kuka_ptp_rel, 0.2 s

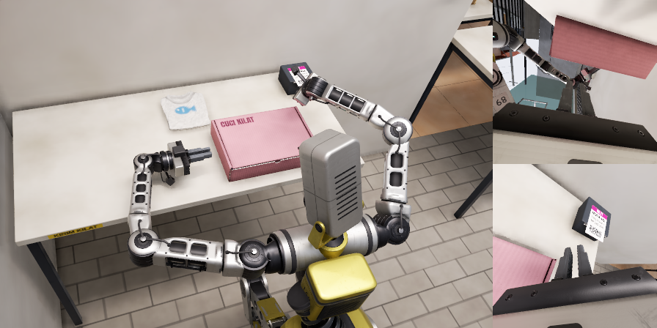R joints 129 19 -119 71 -91 65 8, 648 -149 143, 71 -14 -69, 44 -68 59, 11. L joints 96 74 -94 86 1 75 -88, 448 256 108, 6 -100 -1, 100 6 -1, 10. Torso joints 142. Base. Camera -459 495 1196, 59 -25 -77, -28 -95 9

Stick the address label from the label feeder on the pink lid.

R: PTP_REL {A1 0.49, A2 2.48, A3 -2.04, A4 4.16, A5 -5.67, A6 -4.24, A7 -0.51}
L: PTP_REL {A1 0.02, A2 -0.03, A3 0.00, A4 0.02, A5 -0.03, A6 -0.05, A7 0.04}
